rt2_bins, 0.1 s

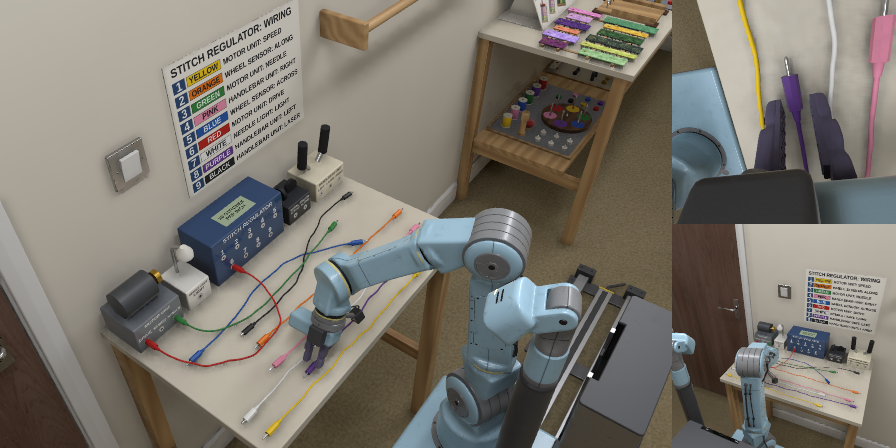R 350 168 875, -2 41 -91, 100 4 0, 20. Base. Camera -134 749 1939, 44 -59 -67, -80 -59 -1

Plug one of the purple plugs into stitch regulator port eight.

0 128 129 126 128 128 128 186 128 128 128
